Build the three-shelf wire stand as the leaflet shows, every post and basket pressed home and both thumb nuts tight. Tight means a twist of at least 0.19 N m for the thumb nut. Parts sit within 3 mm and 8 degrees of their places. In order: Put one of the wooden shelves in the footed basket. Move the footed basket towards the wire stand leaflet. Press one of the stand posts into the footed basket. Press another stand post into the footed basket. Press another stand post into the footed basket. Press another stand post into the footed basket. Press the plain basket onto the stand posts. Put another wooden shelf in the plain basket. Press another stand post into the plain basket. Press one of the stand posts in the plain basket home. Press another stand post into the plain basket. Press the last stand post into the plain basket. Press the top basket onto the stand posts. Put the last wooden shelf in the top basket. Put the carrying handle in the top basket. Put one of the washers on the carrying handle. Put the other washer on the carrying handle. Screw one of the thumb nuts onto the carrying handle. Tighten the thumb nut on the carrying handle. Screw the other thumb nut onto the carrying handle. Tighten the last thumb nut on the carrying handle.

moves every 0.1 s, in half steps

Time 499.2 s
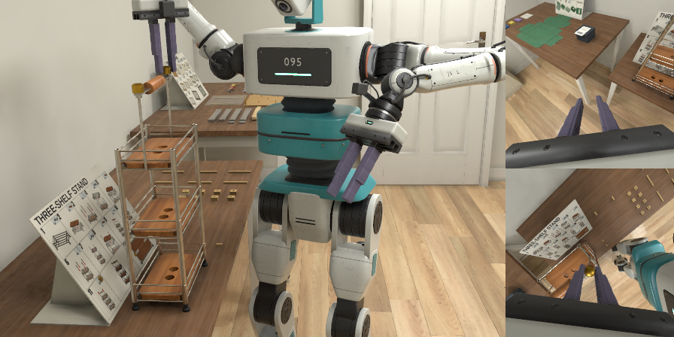C518 R446548603500600500582500557024e432493676 L541602517448577462441500581032e648543559

R500500500500516500500
R500500500500528500500
R500500500500532500500
R500500500500530500500
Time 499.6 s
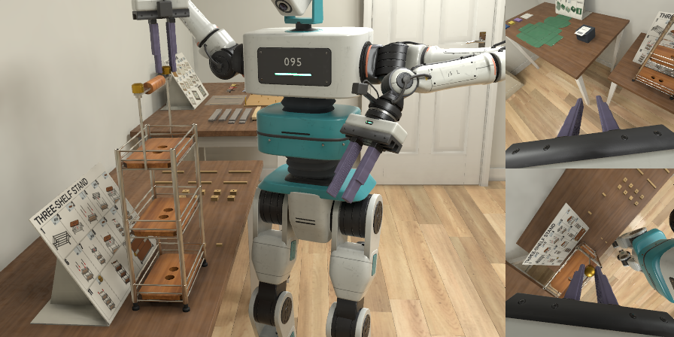C518 R446548603500600500592500540024e434491676 L541602517448577462441500581032e648543559

R500500500500530500500
R500500500500530500500
R500500500500530500500
R500500500500532500500
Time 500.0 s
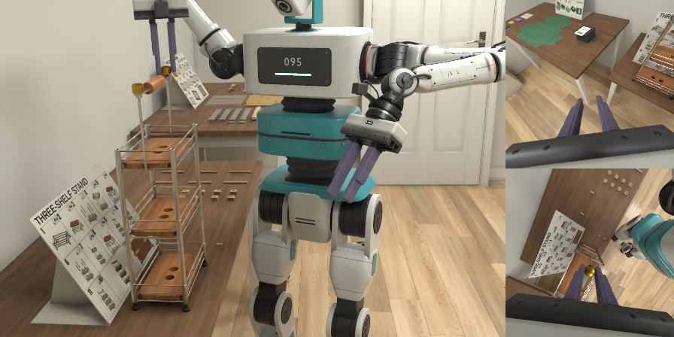C518 R446548603500600500598500518024e436489677 L541602517448577462441500581032e648543559

R500500500500532500500
R500500500500530500500
R500500500500530500500
R500500500500530500500
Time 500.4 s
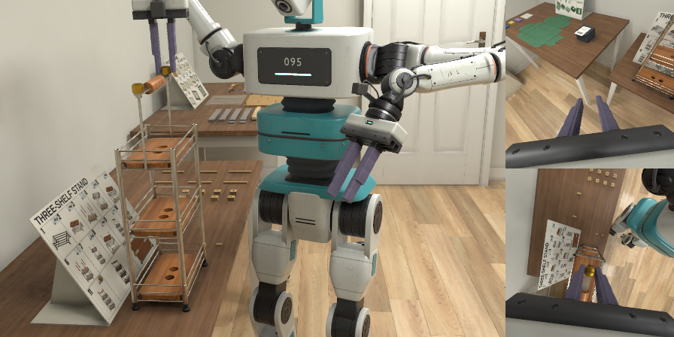C518 R446548603500600500600500494024e439487678 L541602517448577462441500581032e648543559

R500500500500530500500
R500500500500530500500
R500500500500530500500
R500500500500530500500
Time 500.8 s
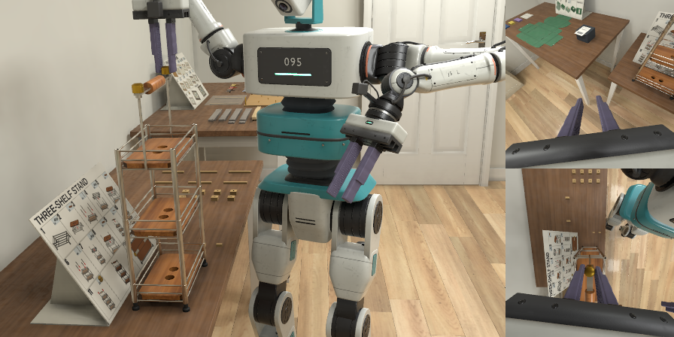C518 R446548603500600500596500472024e443485678 L541602517448577462441500581032e648543559

R500500500500532500500
R500500500500526500500
R500500500500514500500
hold
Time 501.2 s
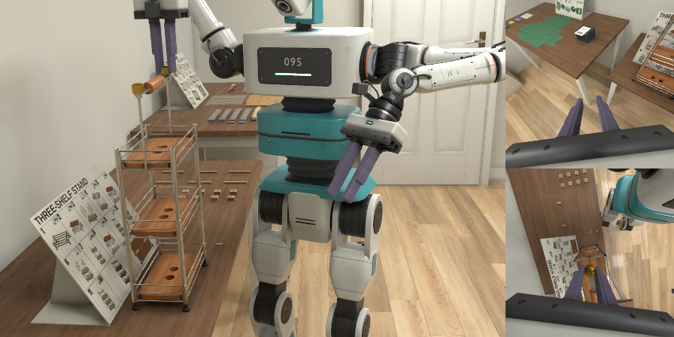C518 R446548603500600500591500457024e445484678 L541602517448577463441500581032e648543559

hold
R500500500500510500500
R500500500500540500500
R500500500500564500500
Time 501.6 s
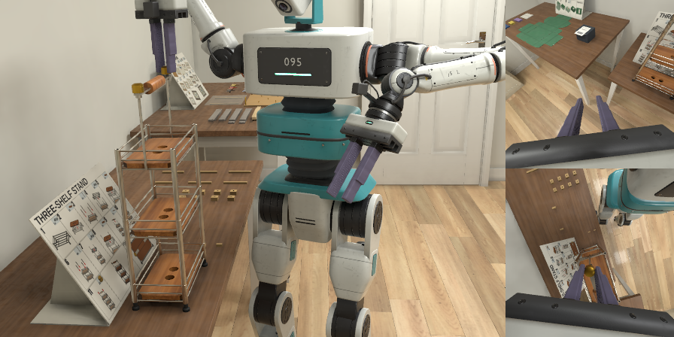C518 R446548602500600500580500440024e445484678 L541602517448577462441500581032e648543559

R500500500500572500500
R500500500500574500500
R500500500500574500500
R500500500500574500500
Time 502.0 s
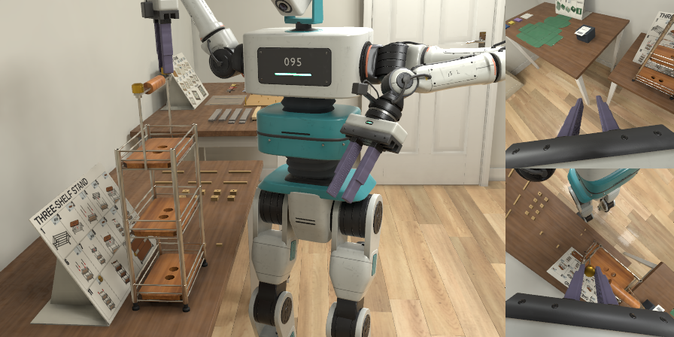C518 R446549602500600500537499407024e445484678 L541602517448577462441500581032e648543559

R500500500500574500500
R500500500500574500500
R500500500500574500500
R500500500500574500500
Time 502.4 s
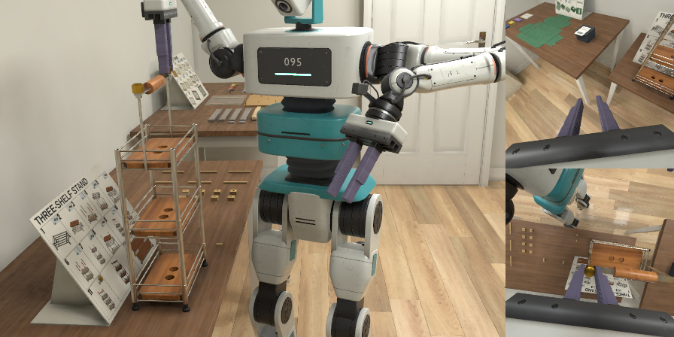C518 R446549602500600499482499402024e445484678 L541602517448577462441500581032e648543559

R500500500500574500500
R500500500500574500500
R500500500500574500500
R500500500500574500500
